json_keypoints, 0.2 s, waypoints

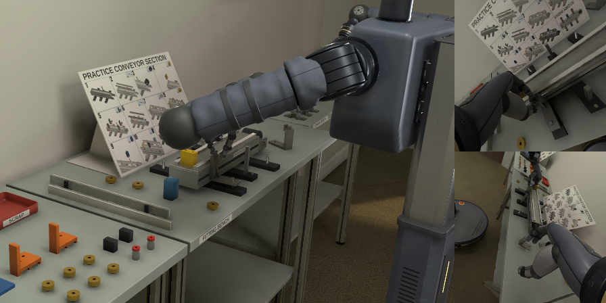R 389 -430 222, -1 1 -100, 27 96 0, 64, tips 15 7 125, 24 86 126, 6 86 126, -10 40 66, -21 40 59. L 431 99 104, 1 -1 -100, -99 -15 -1, 7, tips 15 -32 124, 15 -64 125, 6 -45 63, -10 -43 56, -22 -42 51. Base. Camera -524 1428 684, 54 -77 -33, -80 -59 7
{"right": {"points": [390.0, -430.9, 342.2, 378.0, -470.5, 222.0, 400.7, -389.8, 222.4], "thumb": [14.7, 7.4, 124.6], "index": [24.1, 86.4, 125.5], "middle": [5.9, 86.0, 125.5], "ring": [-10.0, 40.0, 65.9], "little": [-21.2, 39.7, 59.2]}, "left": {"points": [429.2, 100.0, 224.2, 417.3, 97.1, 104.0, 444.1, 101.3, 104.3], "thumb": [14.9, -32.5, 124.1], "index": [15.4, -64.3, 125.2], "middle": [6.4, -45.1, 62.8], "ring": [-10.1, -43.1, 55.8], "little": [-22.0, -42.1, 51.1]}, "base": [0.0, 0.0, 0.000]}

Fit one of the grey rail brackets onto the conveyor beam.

{"right": {"points": [390.3, -430.3, 342.5, 378.5, -470.1, 222.3, 400.5, -389.3, 222.6], "thumb": [14.7, 7.6, 124.6], "middle": [5.9, 86.1, 125.6], "ring": [-10.1, 40.3, 65.7], "little": [-20.9, 39.6, 59.2]}, "left": {"points": [429.7, 100.5, 214.8, 420.4, 98.3, 94.7, 440.2, 101.3, 94.8], "thumb": [16.2, -45.6, 120.0], "index": [17.2, -51.4, 121.5], "middle": [6.4, -44.5, 62.7], "ring": [-10.4, -42.5, 56.0], "little": [-21.0, -40.7, 51.6]}, "base": [-0.5, 0.0, 0.001]}
